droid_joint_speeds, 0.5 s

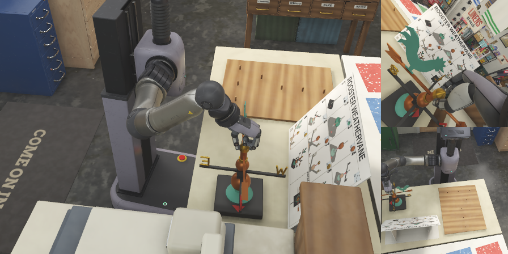R joints 140 79 83 72 -83 -97 -14, 426 -468 1020, 0 1 -100, 99 17 0, 12, tips 11 21 105, 13 53 106, 6 38 59, -8 35 53. Torso joints 572. Base. Camera 486 -1252 1799, -19 71 -67, 97 25 -1

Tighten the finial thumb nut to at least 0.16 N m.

[0.00, 0.00, 0.00, 0.00, 0.00, 0.00, 0.00, 0.81, -0.028, -0.011, 0.002, 0.022, 0.010, 0.002, 0.000, 0.000, 0.000, 0.000, 0.000, 0.000, 0.000, 0.000, 0.000, 0.000]
